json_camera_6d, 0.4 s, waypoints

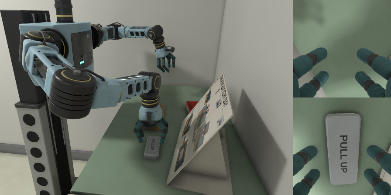R 20 150 806, 6 93 37, 99 0 -14, 63, tips 19 -39 131, 19 40 131, -19 40 131, -19 -40 131. L 129 -177 1265, 37 82 44, -65 57 -50, 37, tips 18 27 131, 19 -27 131, -19 -27 131, -19 27 131. Base. Camera 1269, 1 -93 -37
{"right": {"position": [0.020, 0.150, 0.806], "rotation": [0.131, -0.378, 0.916, 0.990, -0.002, -0.142], "gripper": 0.063, "thumb": [0.019, -0.039, 0.131], "index": [0.019, 0.040, 0.131], "middle": [-0.019, 0.040, 0.131], "ring": [-0.019, -0.040, 0.131]}, "left": {"position": [0.129, -0.177, 1.265], "rotation": [0.663, 0.104, -0.741, -0.652, 0.567, -0.504], "gripper": 0.037, "thumb": [0.018, 0.027, 0.131], "index": [0.019, -0.027, 0.131], "middle": [-0.019, -0.027, 0.131], "ring": [-0.019, 0.027, 0.131]}, "base": [0.000, 0.000, 0.000]}

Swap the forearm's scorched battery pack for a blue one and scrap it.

{"right": {"position": [0.024, 0.180, 0.817], "rotation": [0.131, -0.363, 0.923, 0.991, 0.061, -0.116], "gripper": 0.064, "thumb": [0.019, -0.040, 0.131], "index": [0.019, 0.040, 0.131], "middle": [-0.019, 0.040, 0.131], "ring": [-0.019, -0.040, 0.131]}, "left": {"position": [0.129, -0.177, 1.265], "rotation": [0.663, 0.104, -0.741, -0.652, 0.567, -0.504], "gripper": 0.038, "thumb": [0.018, 0.027, 0.131], "index": [0.019, -0.027, 0.131], "middle": [-0.019, -0.028, 0.131], "ring": [-0.019, 0.028, 0.131]}, "base": [0.000, 0.000, 0.000]}
